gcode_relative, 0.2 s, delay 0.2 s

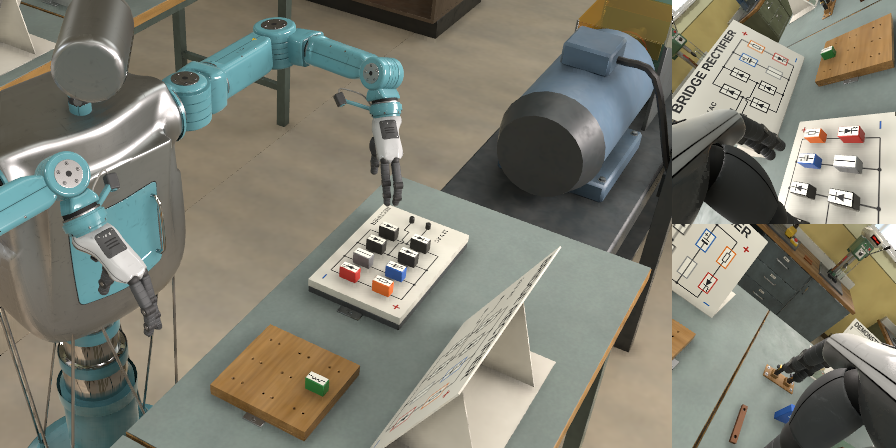R 402 -181 304, 0 0 -100, 100 0 0, 96, tips 15 -12 123, 21 106 124, 4 106 125. L 373 484 190, 0 0 -100, -83 56 0, 96, tips 15 9 124, 21 -103 125, 4 -103 126. Base. Camera 1324 -829 1297, -50 62 -60, 75 66 5

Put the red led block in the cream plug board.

T2 G91 G1 X-2.5 Y14.4 Z6.8 A-0.2 B-0.1 C5.3 S96.0
